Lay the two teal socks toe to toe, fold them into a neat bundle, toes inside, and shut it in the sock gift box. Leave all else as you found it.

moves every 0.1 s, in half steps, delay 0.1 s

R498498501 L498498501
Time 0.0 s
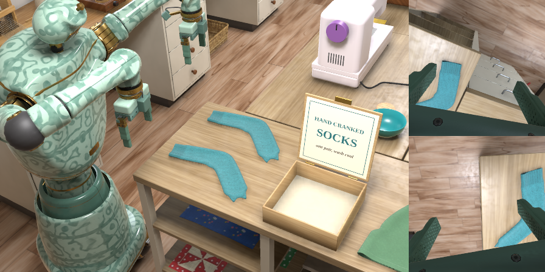C539 R438718531500600499538501593110e383676484 L476718631501600500538500592110e454685697

B501500500
B503501501
R500500500 L500500500 B506503501
B510504502
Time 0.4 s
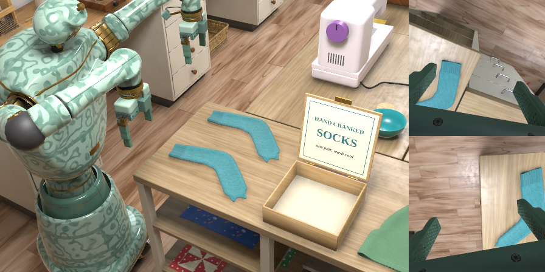C539 R440718531500600499538500593110e385676485 L477718631501600500538500592110e455685698

B513505503
B515506503
B517507503
B519507504
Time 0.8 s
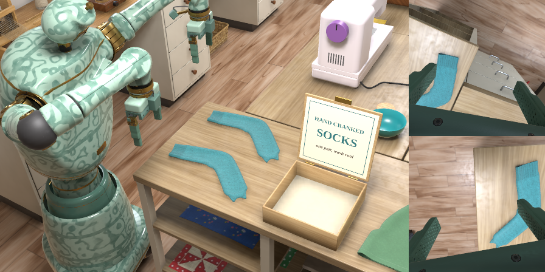C539 R447718532500600499537501593110e393676485 L484718632501600500537500593110e461685699

B521508505
B523509505
B523509505
B523509505
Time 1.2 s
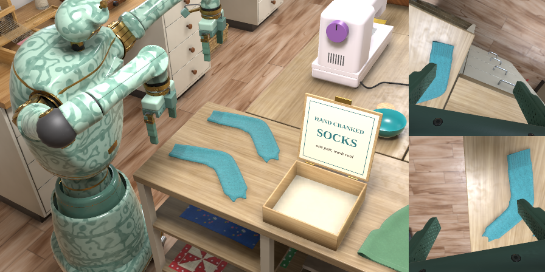C539 R459718534500600499535501594110e405676485 L494718634501600500536500593110e470685700

B523509505
B522509505
B521508504
B519507504
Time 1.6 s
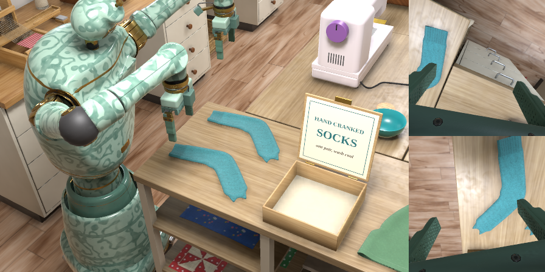C539 R471718535500600499534501594110e417676486 L504718636501600500535500594110e479685702

B517507504
B515506503
B512505502
B509503502
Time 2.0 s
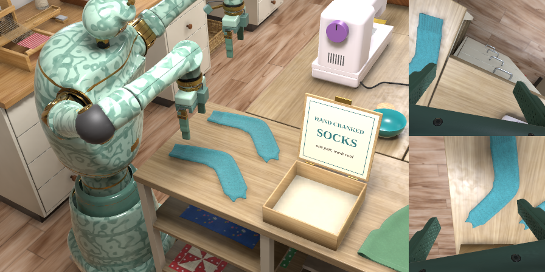C539 R478719536500600499533501594110e426676487 L511718638501600500534500594110e485685703

B506502501
hold
hold
hold
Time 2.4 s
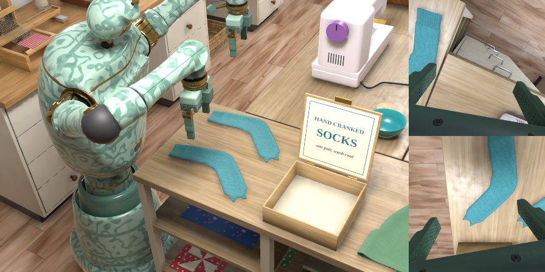C539 R480718536500600499533501594110e427676487 L512718638501600500534500594110e487685703

hold
hold
R522512510497514497460 L487514486500500500460
R547528521496530493460 L475528470500502500460
R572542530494544491460 L469540458500502500460
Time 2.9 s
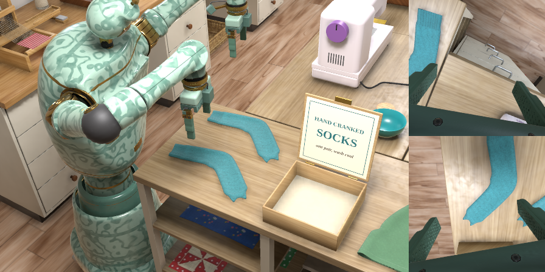C539 R483720538501600498540501592093e431677489 L510720636501600500534500594077e488686702

R585548535494552489460 L463548451500502500460
R590550538491554488461 L458552448
R590552538491556486500 L456554446500502502500
R592552538491552488500 L456554446
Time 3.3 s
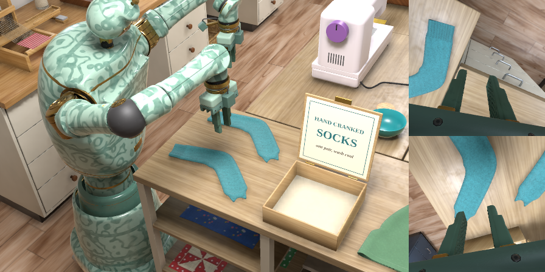C539 R501731545506599491571502570030e446682501 L502731625501600500535499594030e493688695

R590552538490548490500 L456554446498502500500
R588554537488550492500 L458556448498504500500
R583560535488552492500 L459560450
R567566527490538492500 L467566460
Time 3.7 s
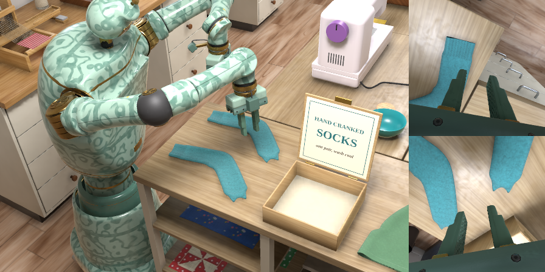C539 R520743553506598480592502538030e460690522 L493743614500600501537499593030e499691684

R547572521492524493500 L478572472e522548469
R525566511495514495500 L486566484
R507554505497508497500 L495554495498502498500
R500528500500504498500 L498530500
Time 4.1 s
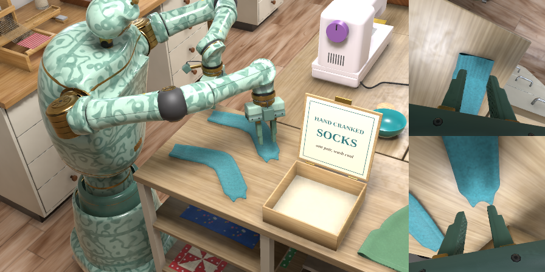C539 R529757557505597475598501521030e464699532 L489758608500600501538500593030e503700679

hold
L498498500
hold
hold
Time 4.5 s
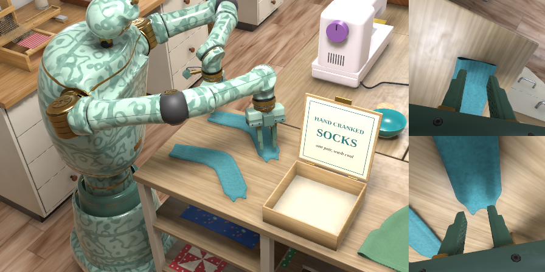C539 R529760557505597475598500520030e464700532 L489760608500600500538500592030e503701680

hold
R502508500 L500506500500498500500
R505524497500498498500 L498520498500496500500
R507534496500496498500 L497530497500496500500
R507534496500496500500 L497532497502496500500
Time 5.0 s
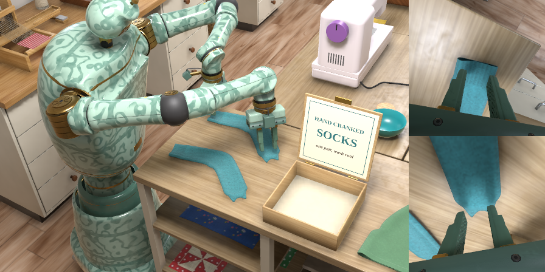C539 R530763556506597475598500521030e465703532 L489763608500600500536500593030e503703679

R505526497500496500500 L498524498
R502514500 L498512498
R500506498
L500504500
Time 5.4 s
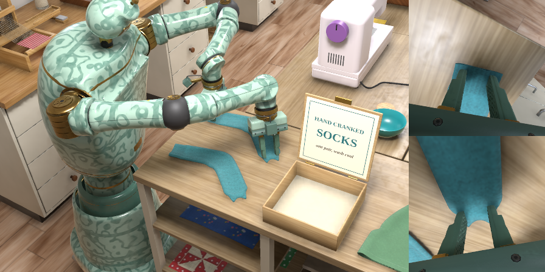C539 R531767556507597475597499523030e465705532 L489767607500600501535499594030e504705678

hold
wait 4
R498506498500500500490 L500502498500500500490
R496506499500500500490 L499502496500500500490
R493506497500500500490 L497502495500500500490
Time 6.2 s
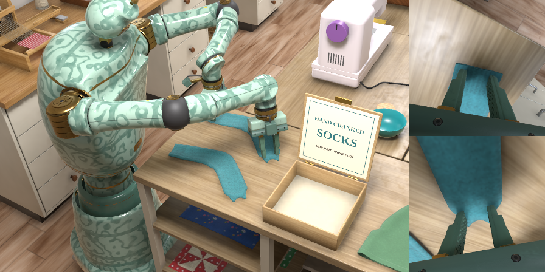C539 R531767556507597475597499523021e465705532 L489767607500600500535500594020e504705678

R493506497498500500490 L497502497500500500490
R496506499498500502491 L500502498500500500491
R498506498500502502495 L500502500500500502495
R498506498500500500495 L500502500500500502495
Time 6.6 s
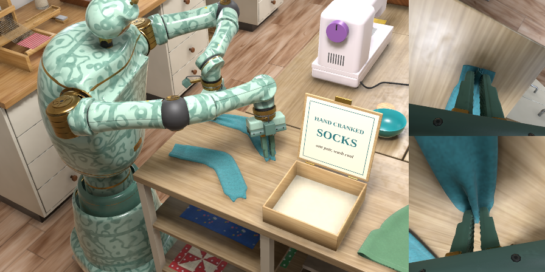C539 R530767556506596475597500523004e465705531 L488767607500600500535500594004e504705677

R500506498500500500500 L500504500500500500500
hold
hold
R500480498 L500478500500500500490
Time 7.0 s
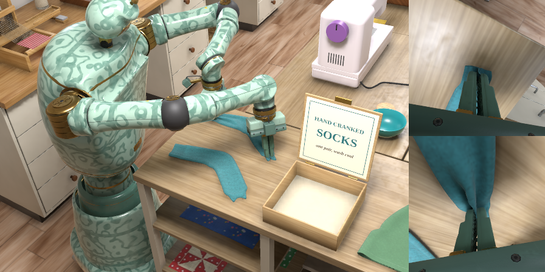C539 R530767556507597475597499523004e465705531 L488767607500600500535500594004e504705677

R498452498 L500450498
R494426491 L494426489
R485420479 L483420479
R472438455500498500500 L469440451500498500500
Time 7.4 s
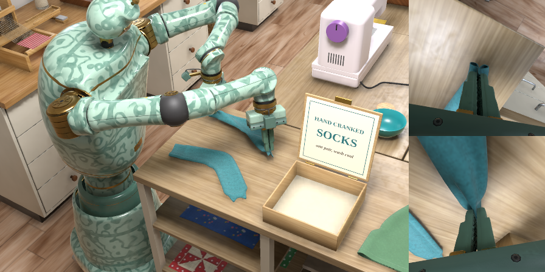C539 R529756554507596475597499523003e463696529 L488756605500600500535500594003e503695675

R459468433500496502500 L456468428500496500500
R454488420500496502500 L447486415500496502500e505482401
R452494416500496502500 L445494414498496500500
R450500421500496502500 L443500416498496500500
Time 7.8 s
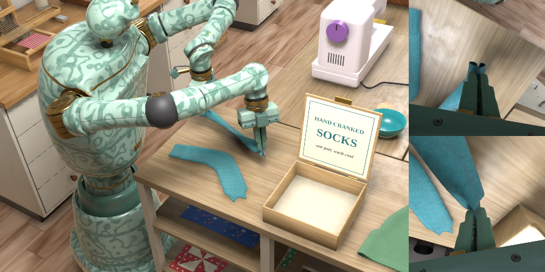C539 R521750539507597475597500526003e455691510 L478749590500600501533499594003e503688655

R448506421500496502500 L443506416498496500500
R446522428e451512424 L443522422
R446540438e455524432 L445538432
R453556453e464532446 L452554449
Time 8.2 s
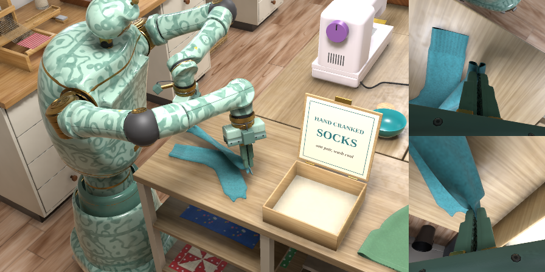C539 R510753523507597475596500528003e445692494 L465753573500600501531499595003e499688634

R462562467 L462564465
R478556484 L478558482
R491544496 L491546494
R498524500 L498526500
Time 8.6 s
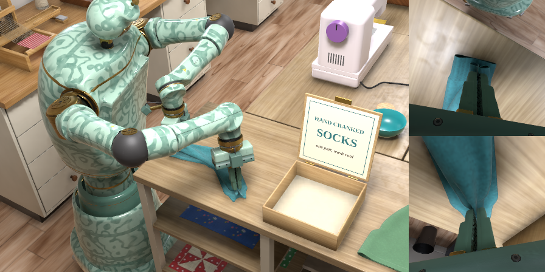C539 R504765517507597475596500528003e441699488 L458765566500600501531499595003e498696625

hold
hold
hold
hold
R498504502500500500537 L498502502500500500540
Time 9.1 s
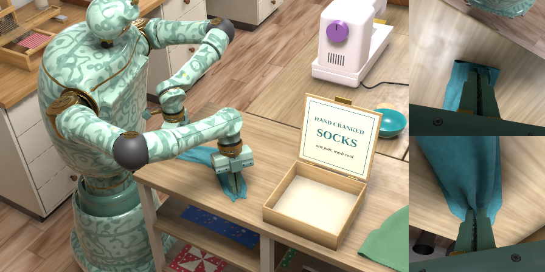C539 R503767517507597475596500528003e441699488 L458767566500600500531500595003e498697626

R499500504500502500500 L497498503500500500540
R499484504504510499500 L498476500500500500529
R501466504507522496500 L504450501e498474511
R499456504509534494500 L516432517498508498500
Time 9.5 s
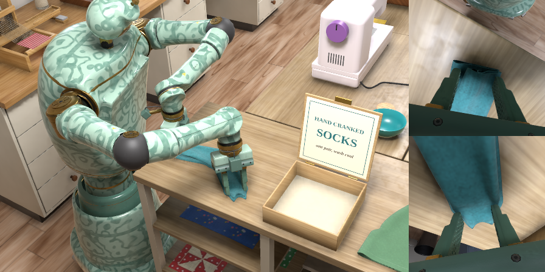C539 R504765518506597477597499523040e441698488 L458763566500600500531500595046e498694627

R499458504511544494500 L530428535493520497500
R500472502513560493500 L545440548489542494500
R500484502515572493500 L553454556484564491500
R500494500515576493500 L561462565479574488500e532546622
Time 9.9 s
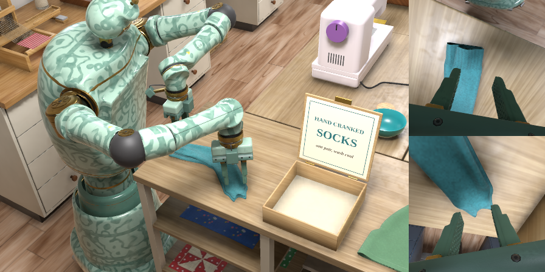C539 R503757518504599483598494484040e440698487 L466750574502600493552505585046e502691644

R500498498513576493500 L565462574479576488500e522558632
R502500498513574495500 L570466581481578488500e510570641
R500504498514570497500 L571472583481576488500e491570641
R499508496512562499500 L573480585481574490500e476570636
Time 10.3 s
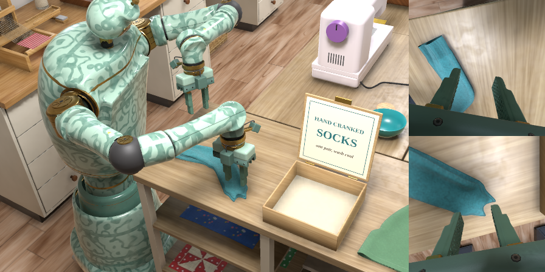C539 R504757518501600493574494433040e439702485 L480741590501597475590510542046e505705674

R499510496513552501500 L572482587481570490500e463564622
R501514496513546503500 L572486587483568489500e457556605
R501512496511542504500 L566490580483562489500
R499510496509534502500 L553494566486550493500
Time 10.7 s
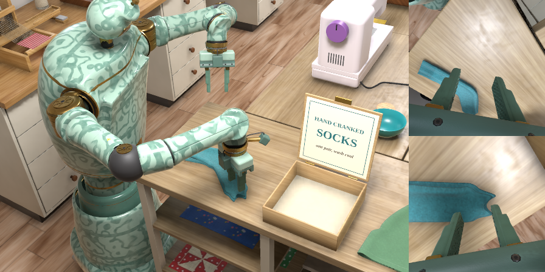C539 R504760517498600503542503410040e438707484 L496737608493593463599504491046e496717697

R500506498506524501500 L537496547491536494500
R500504498504512501500 L520498526497520497500
L506500509500506498500
R498500500500500500500 L500500500
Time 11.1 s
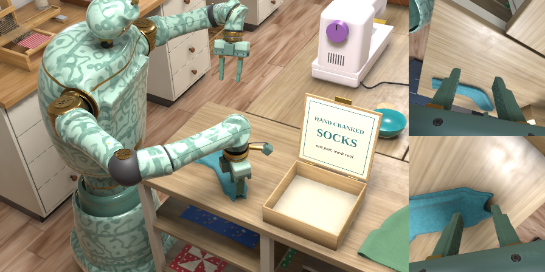C539 R504761516498600507528507404040e438709484 L503737616487590460595500469046e493719702

hold
hold
R500500500500500500522
R498512500
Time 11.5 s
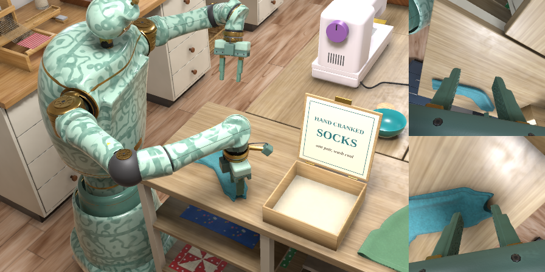C539 R504761517498600507528507404040e438709484 L503737616487590459595499469046e493719702

R494524501
R494528501
R496526501
R496518501498500500500
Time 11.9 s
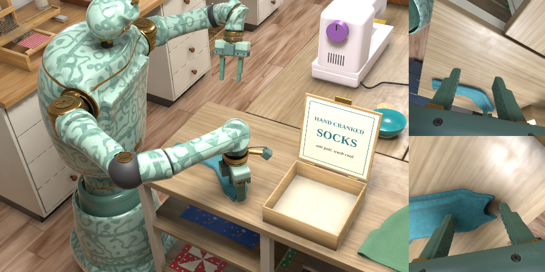C539 R504766517498600507528507404062e437712483 L503737616487590459595499469046e493719702

R498510500
hold
L500500500
hold
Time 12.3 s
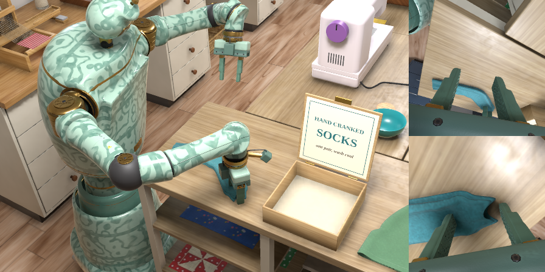C539 R503768517498600506528506404062e437712484 L503737616487590459595499469046e493719702

hold
R497504505502498500460
R497504507502498500460
R497504507500500500460
R497504503500500500490
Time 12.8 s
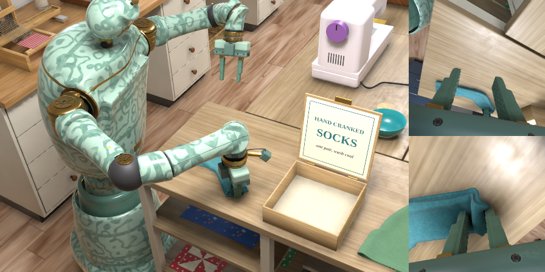C539 R503768518498600506529507404013e437712483 L503737616487590459595499469046e493719702

R497504503500500500493
R497504505500500502493
hold
hold
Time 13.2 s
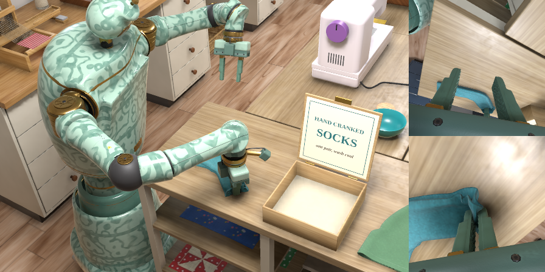C539 R503768518498600507528507404006e437712484 L503737616487590459595499469046e493719702

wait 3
R494490518493496497500
R489476535488490492500
R486462548486488491500
R485454552484486491500
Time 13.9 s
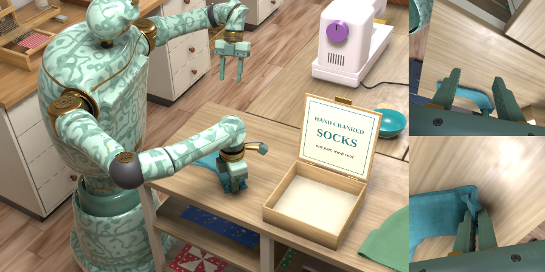C539 R501764523501600501533500406006e438709484 L503737616487590459595500469046e493719702

R483460553481484490500
R479468554479484488500
R476484552477482489490
R476500550475482489500
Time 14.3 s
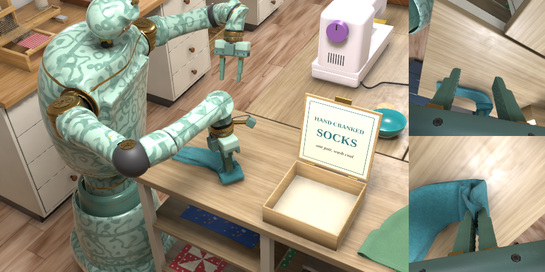C539 R497757535511598486543483411005e442702489 L503737616487590459595500469046e493719702

R475520544475482489500
R473534538475482489500
R474536532478484490500
R481528527484488491500
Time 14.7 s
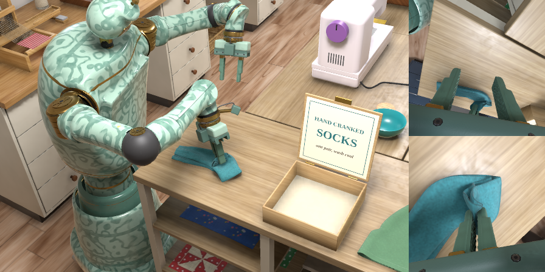C539 R492762544522593470552463423005e448700496 L503737616487590459595500469046e493719702

R489514517491494496500
R495504505
hold
hold
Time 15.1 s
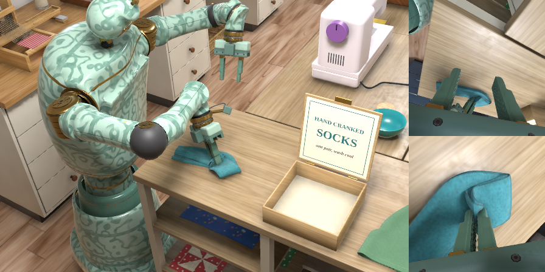C539 R490765547525590466554457427005e450700498 L503737616487590459595499469046e493719702

R488498513500500500521
R479496527
R471494537
R468494542500498500500
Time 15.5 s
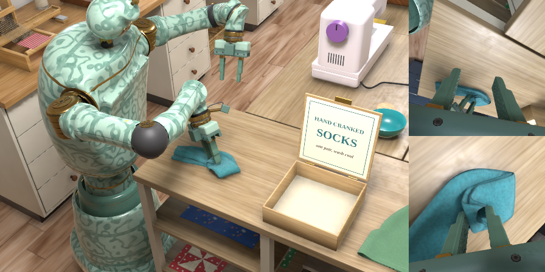C539 R487764550525590466554457427026e452700501 L503737616487590459595500469046e493719702

R466494544
R466494542502496502500
R462488531508482509500
R455482520512468518500
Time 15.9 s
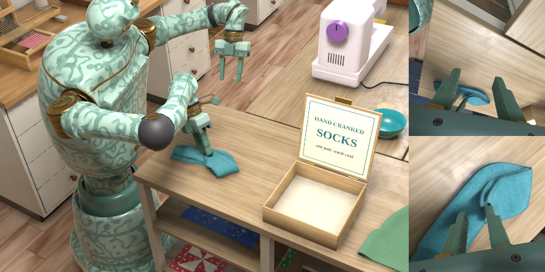C539 R480763559526591468557459429026e454699505 L503737616487590459595500469046e493719702

R453480512515460521500
R452480512515458521500
R453482512515458521500e478514464
R457484511515458521500
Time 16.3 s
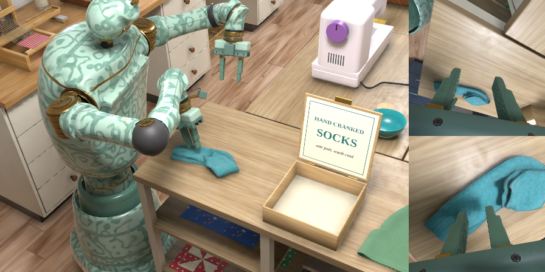C539 R470759562519597484580476446026e450700498 L503737616487590459595500469046e493719702

R461488510514458519500
R463492510514464517500
R471508508509478512500
R482524504
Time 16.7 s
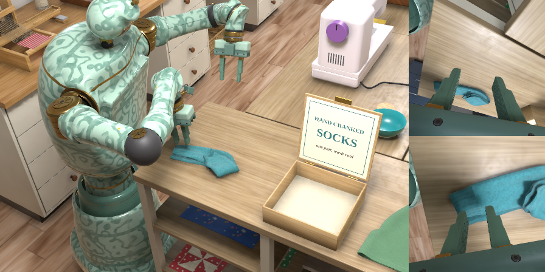C539 R462757565508600498595492469026e447703493 L503737616487590459595499469046e493719702

R490518502
hold
R498500500
hold
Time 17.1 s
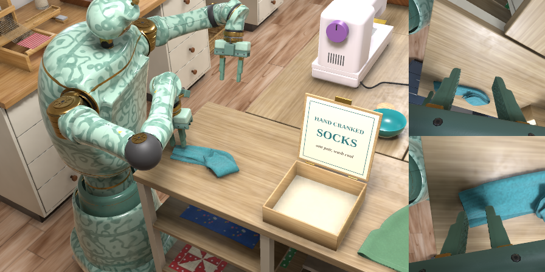C539 R460760565507600498595493471026e447705493 L503737616487590459595499469046e493719702

R500502498500500500530
R501514496
R503528493500498500500
R505534493
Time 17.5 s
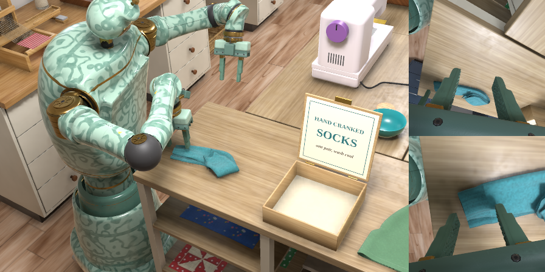C539 R460762564507600498595493471056e446707493 L503737616487590459595499469046e493719702

R503530493500498500500
R501520496
R500508498
hold
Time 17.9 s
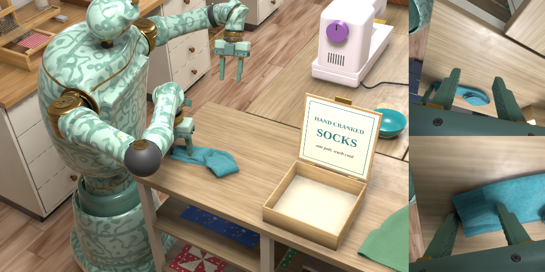C539 R461768563507600498596493472056e446709492 L503737616487590459595499469046e493719702

hold
R500502498
hold
R500502500
R500504500
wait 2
R502504500500500500460
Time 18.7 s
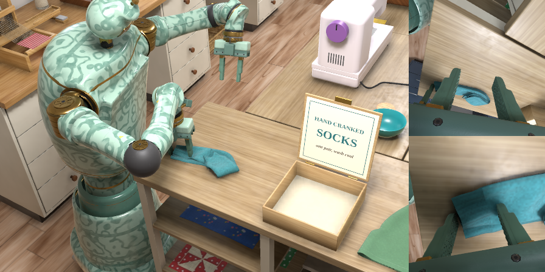C539 R461768563507600498596493472056e446709492 L503737616487590459595499469046e493719702

R504504499500500500460
R503504497500500500490
R502504498500500502492
R503504497500500502490
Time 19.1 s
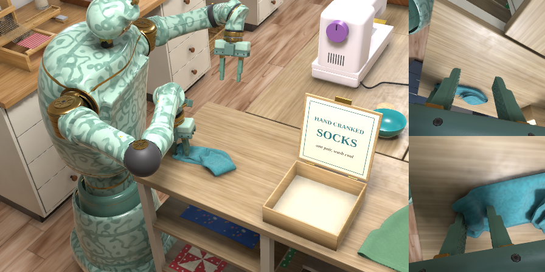C539 R462768563507600498596492472029e446709492 L503737616487590459595499469046e493719702

R503504497500500500490
R500504500500500500495
R498504500500500502492
hold
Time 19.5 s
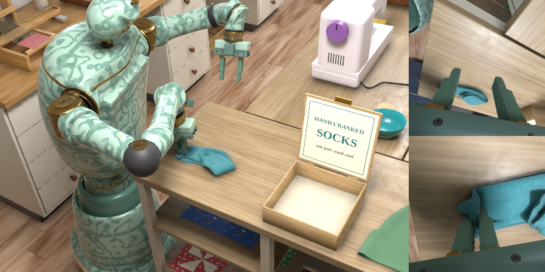C539 R463768563507600498596492472008e446709492 L503737616487590459595499469046e493719702

hold
hold
hold
R513486495501508504500
R529464492504514507500
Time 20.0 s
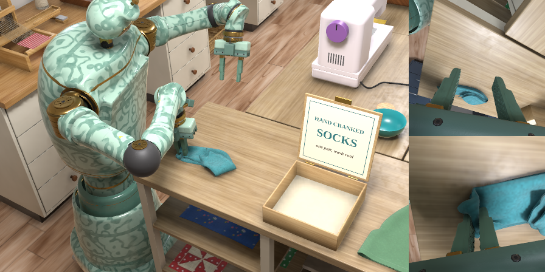C539 R464766562506600498595494470008e446708491 L503737616487590459595499469046e493719702

R539448490506518511500
R543444489506520511500
R546448486507522513500
R549456481507526515500
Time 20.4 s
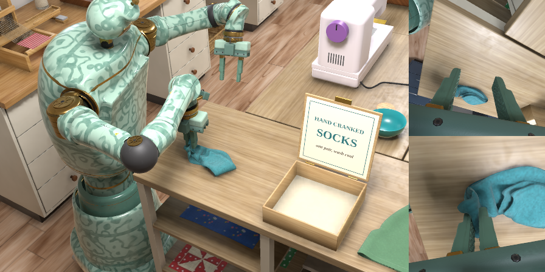C539 R473755560497600503590504456008e445703491 L503737616487590459595499469046e493719702

R549478473509528514500
R549502469510526516500
R544526464510526516500
R537540463510526516500
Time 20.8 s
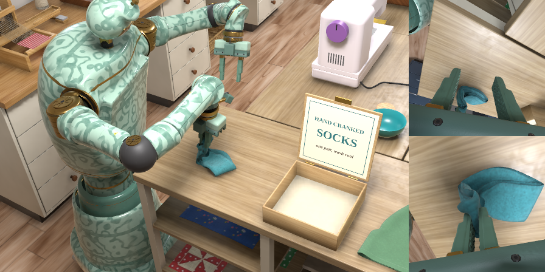C539 R484755553486598512578518440008e444705490 L503737616487590459595499469046e493719702

R530542467509522512500
R523534475506518509500
R514518487503510505500
hold
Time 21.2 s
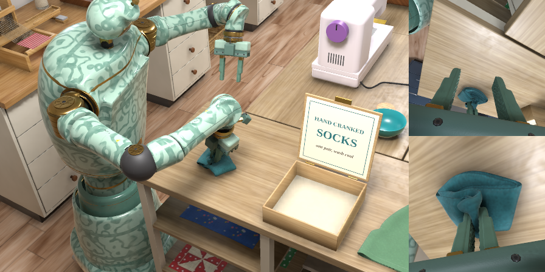C539 R489762548480596520567528432008e444710489 L503737616487590459595499469046e493719702

hold
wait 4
R500498500
hold
R498498500
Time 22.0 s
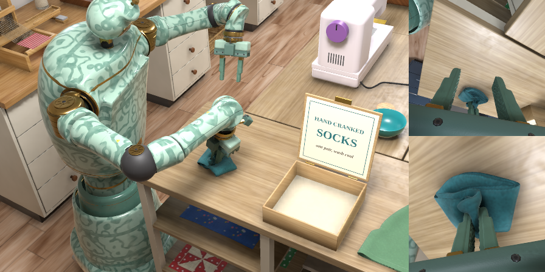C539 R489762548480596519568528432008e444710490 L503737616487590459595499469046e493719702

hold
hold
R509498492500500500522
R517498482
R524500477
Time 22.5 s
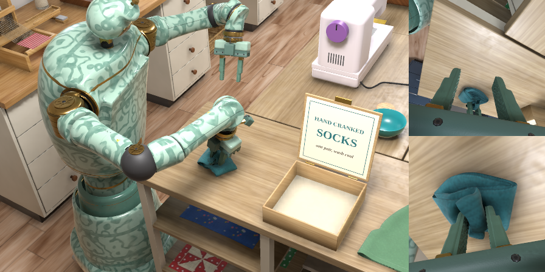C539 R491761546480596520568528432030e444710490 L503737616487590459595499469046e493719702

R527500472
R529498471500500498500
R529498471
R527500472
